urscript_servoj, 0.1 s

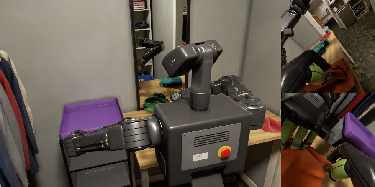R joints 90 25 -108 87 117 -39 -42, 477 12 874, 0 4 -100, 4 100 4, 2, tips 16 41 123, 21 58 125, 4 58 124, -13 54 122, -28 56 109. L joints 56 49 -80 120 90 -32 -33, 342 11 873, 2 -37 -93, -6 93 -37, 1, tips 16 -39 125, 22 -57 127, 6 -53 127, -13 -48 122, -28 -50 109. Torso joints 407. Base. Camera -564 313 1580, 90 -18 -40, -22 -97 -6
servoj([1.5663, 0.4368, -1.8877, 1.5119, 2.0503, -0.6734, -0.7406]) # right
rq_move(249) # right
set_thumb([0.016, 0.041, 0.123]) # right
set_index([0.021, 0.058, 0.125]) # right
set_middle([0.004, 0.058, 0.124]) # right
set_ring([-0.013, 0.054, 0.122]) # right
set_little([-0.028, 0.056, 0.109]) # right
servoj([0.9735, 0.8622, -1.4024, 2.0953, 1.5721, -0.5544, -0.5687]) # left
rq_move(252) # left
set_thumb([0.016, -0.039, 0.125]) # left
set_index([0.022, -0.057, 0.127]) # left
set_middle([0.006, -0.053, 0.127]) # left
set_ring([-0.013, -0.048, 0.122]) # left
set_little([-0.028, -0.050, 0.109]) # left
set_torso([0.407])
set_base([0.000, 0.000, 0.0000])

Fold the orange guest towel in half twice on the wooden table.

servoj([1.5679, 0.4600, -1.8802, 1.5283, 2.0529, -0.6788, -0.7487]) # right
rq_move(255) # right
set_thumb([0.017, 0.052, 0.118]) # right
set_index([0.021, 0.050, 0.123]) # right
set_middle([0.004, 0.054, 0.123]) # right
set_little([-0.028, 0.055, 0.109]) # right
servoj([0.9979, 0.8453, -1.4100, 2.1163, 1.5076, -0.5734, -0.4799]) # left
rq_move(255) # left
set_thumb([0.020, -0.077, 0.106]) # left
set_index([0.019, -0.031, 0.116]) # left
set_middle([0.005, -0.041, 0.120]) # left
set_ring([-0.013, -0.048, 0.121]) # left
set_little([-0.028, -0.049, 0.110]) # left
